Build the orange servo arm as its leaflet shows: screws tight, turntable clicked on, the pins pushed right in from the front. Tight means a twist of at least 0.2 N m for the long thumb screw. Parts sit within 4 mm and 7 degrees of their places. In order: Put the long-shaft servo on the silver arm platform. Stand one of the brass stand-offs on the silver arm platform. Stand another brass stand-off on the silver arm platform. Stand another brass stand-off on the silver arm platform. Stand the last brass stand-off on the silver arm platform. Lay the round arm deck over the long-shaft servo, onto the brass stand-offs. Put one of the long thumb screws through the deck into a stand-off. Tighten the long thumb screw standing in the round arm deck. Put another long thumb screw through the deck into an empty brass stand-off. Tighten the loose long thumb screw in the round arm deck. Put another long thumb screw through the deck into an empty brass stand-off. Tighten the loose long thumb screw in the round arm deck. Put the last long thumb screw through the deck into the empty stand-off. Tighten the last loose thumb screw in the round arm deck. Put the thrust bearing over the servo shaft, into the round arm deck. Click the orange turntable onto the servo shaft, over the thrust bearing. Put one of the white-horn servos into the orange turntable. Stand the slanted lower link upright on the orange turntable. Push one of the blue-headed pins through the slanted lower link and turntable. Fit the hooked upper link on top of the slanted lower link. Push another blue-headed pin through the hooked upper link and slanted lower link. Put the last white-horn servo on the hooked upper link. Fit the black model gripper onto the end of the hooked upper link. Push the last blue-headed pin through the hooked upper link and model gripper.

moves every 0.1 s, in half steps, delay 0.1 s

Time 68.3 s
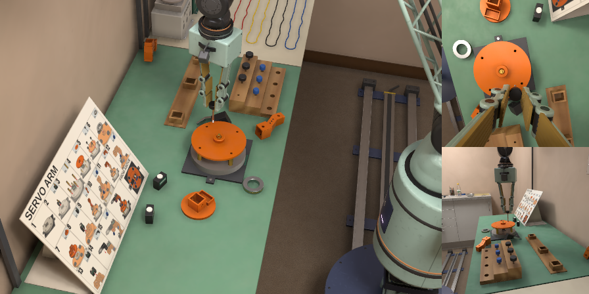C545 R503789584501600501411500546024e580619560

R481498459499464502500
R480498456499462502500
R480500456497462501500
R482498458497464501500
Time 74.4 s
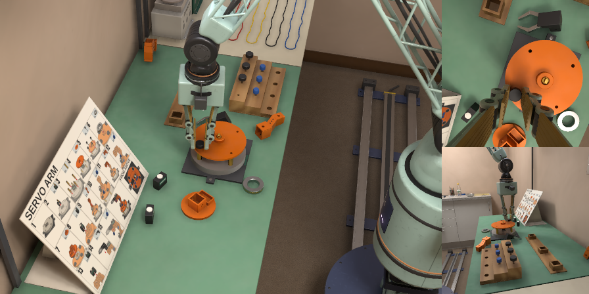C545 R494808566499600502599501483024e563628553

R502502494496580502500
R502502494496580502500
R502502494496580502500
R502502494499580502500
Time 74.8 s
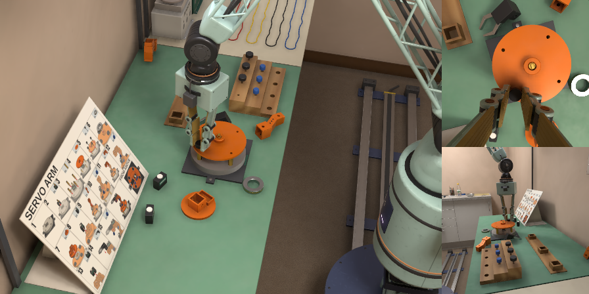C545 R495809566499600501571502430024e563628553

R502502494499580502500
R503502495496580502500
R503502495496574502514
R503502495497556501509
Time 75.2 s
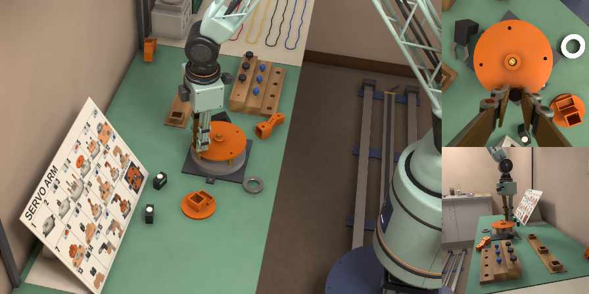C545 R495809566498600501521502402024e564628553

R502502497498536499500
R502502497498516499500
hold
hold
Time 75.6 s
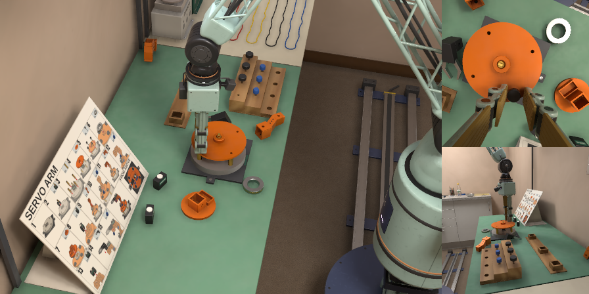C545 R495809565499600501505501400034e563628553

hold
hold
R498500499500466500500
R498500499500432500500
